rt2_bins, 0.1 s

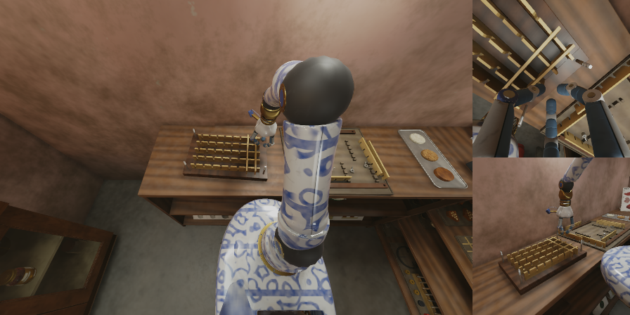R 486 32 120, 6 1 -100, 20 -98 0, 22, tips 0 -20 146, 16 10 146, -16 9 146. Base. Head 0 57. Camera 10 151 728, 54 0 -84, 0 -100 0

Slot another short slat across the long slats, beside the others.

0 139 109 128 126 125 150 215 128 128 128 128 128 128 128 128 128 128 128 128 128 128
